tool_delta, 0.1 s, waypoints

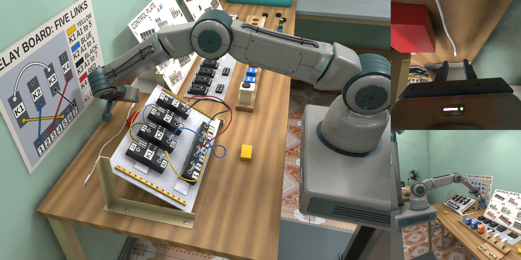R -233 665 976, 15 71 69, -98 0 22, 36. Base. Camera 708, -1 64 77, 100 1 0

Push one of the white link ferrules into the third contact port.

R504501511500500500484 B500500500
